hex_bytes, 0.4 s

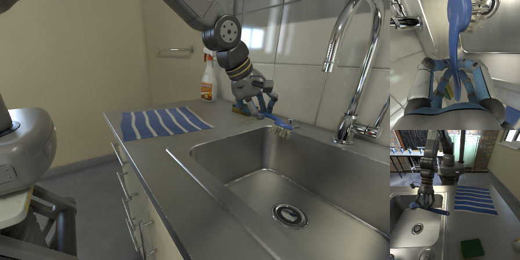R 181 147 491, 55 81 18, -76 40 51, 19, tips 0 -16 121, 13 0 122, 0 17 121, -15 0 124. Camera 1150, 0 38 93, 100 0 0

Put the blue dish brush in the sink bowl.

B765AB8B17F28F08C6F6D800800800800800800800800800800800800
